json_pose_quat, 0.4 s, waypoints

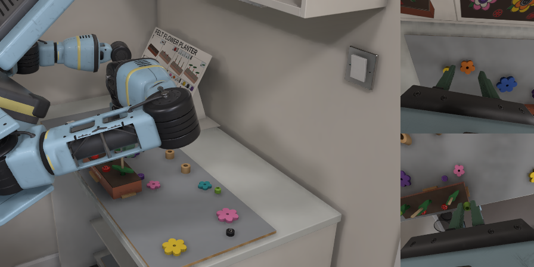R 424 -135 147, 0 -1 -100, -17 -98 1, 17. L 673 285 49, 0 0 -100, -35 -94 0, 54. Base. Camera -214 -1161 784, 59 68 -44, 76 -65 1
{"right": {"position": [0.424, -0.135, 0.147], "rotation": [0.003, 0.996, -0.087, -0.002], "gripper": 0.017}, "left": {"position": [0.673, 0.285, 0.049], "rotation": [0.000, 0.984, -0.179, -0.001], "gripper": 0.054}, "base": [0.000, 0.000, 0.000]}

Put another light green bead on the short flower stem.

{"right": {"position": [0.434, -0.090, 0.142], "rotation": [0.001, 0.996, -0.087, -0.002], "gripper": 0.012}, "left": {"position": [0.673, 0.285, 0.050], "rotation": [-0.001, 0.984, -0.176, 0.000]}, "base": [0.000, 0.001, 0.000]}
